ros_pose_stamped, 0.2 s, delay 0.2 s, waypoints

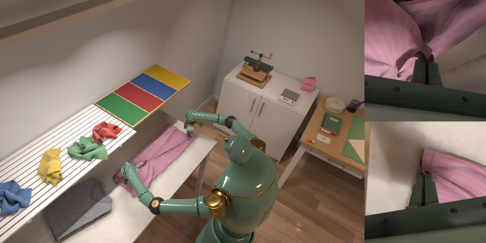R 630 -282 810, 0 0 -100, -60 80 0, 2. L 732 224 828, 41 -52 -75, 91 24 33, 3. Base. Camera -63 903 2302, 39 -60 -70, -79 -60 8
right_pose: {position: {x: 0.6299, y: -0.2823, z: 0.8104}, orientation: {x: 0.317, y: -0.949, z: -0.001, w: 0.001}}
right_gripper: {position: 0.0024}
left_pose: {position: {x: 0.7316, y: 0.2241, z: 0.8284}, orientation: {x: 0.611, y: 0.707, z: -0.068, w: 0.350}}
left_gripper: {position: 0.0028}
base: {forward: 0.0000, left: 0.0000, turn_left: 0.000}

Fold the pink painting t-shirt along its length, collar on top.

right_pose: {position: {x: 0.6320, y: -0.2826, z: 0.8076}, orientation: {x: 0.323, y: -0.946, z: -0.001, w: 0.001}}
right_gripper: {position: 0.0000}
left_pose: {position: {x: 0.7399, y: 0.2226, z: 0.8189}, orientation: {x: 0.614, y: 0.710, z: -0.057, w: 0.340}}
left_gripper: {position: 0.0022}
base: {forward: -0.0001, left: 0.0000, turn_left: 0.000}
